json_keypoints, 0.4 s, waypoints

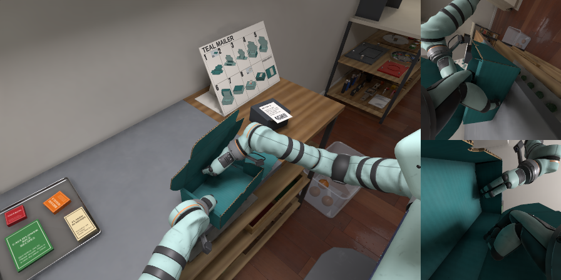R 579 -50 914, 66 11 -74, -11 99 5, 0, tips 18 37 67, 15 39 104, 5 36 63. L 502 47 876, 43 -2 -90, -11 99 -7, 10, tips 13 -29 104, 18 -51 105, 3 -52 105. Base. Camera 170 332 1575, 52 -51 -68, -70 -72 0
{"right": {"points": [499.6, -63.8, 1003.5, 579.9, -60.3, 913.7, 577.6, -40.5, 914.8], "thumb": [17.7, 37.1, 67.3], "index": [14.6, 39.2, 104.3], "middle": [5.1, 36.4, 62.6]}, "left": {"points": [451.0, 49.0, 984.1, 500.8, 61.7, 874.6, 504.0, 32.1, 876.7], "thumb": [12.8, -28.9, 104.1], "index": [17.7, -51.1, 105.0], "middle": [3.4, -51.5, 104.9]}, "base": [0.0, 0.0, 0.000]}

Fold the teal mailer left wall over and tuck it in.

{"right": {"points": [503.1, -62.6, 1002.6, 583.4, -59.2, 913.0, 581.2, -39.4, 914.0], "thumb": [18.4, 37.6, 67.5], "index": [14.7, 39.9, 104.9], "middle": [5.1, 36.4, 62.5]}, "left": {"points": [452.5, 49.2, 984.7, 501.4, 56.8, 875.0, 503.5, 37.0, 876.4], "thumb": [12.8, -34.0, 102.0], "index": [17.3, -48.5, 104.0], "middle": [3.4, -49.6, 104.2]}, "base": [-0.2, 0.0, 0.000]}
